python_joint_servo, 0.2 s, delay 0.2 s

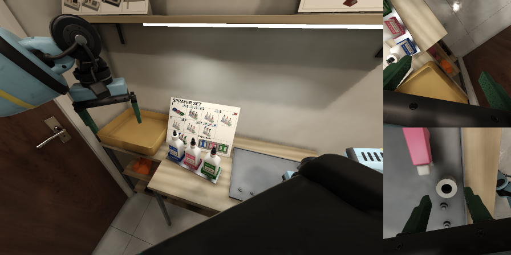R joints 62 106 -99 132 63 -50 -21, 165 -470 67, 0 0 -100, -83 56 0, 53. L joints 108 16 -72 84 -84 111 -110, 467 61 405, 0 0 -100, 0 100 0, 110. Torso joints 505. Base. Camera 109 -32 640, 71 -29 -65, -37 -93 0
right.servo_j([1.085, 1.846, -1.721, 2.305, 1.100, -0.873, -0.361])
right.gripper.move(0.053)
left.servo_j([1.892, 0.288, -1.255, 1.462, -1.474, 1.932, -1.927])
left.gripper.move(0.110)
torso.move(0.505)
base.move(0.000, 0.000, 0.000)

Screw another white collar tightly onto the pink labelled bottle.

right.servo_j([1.044, 1.764, -1.779, 2.224, 1.017, -0.794, -0.302])
left.servo_j([1.891, 0.288, -1.254, 1.463, -1.474, 1.932, -1.927])
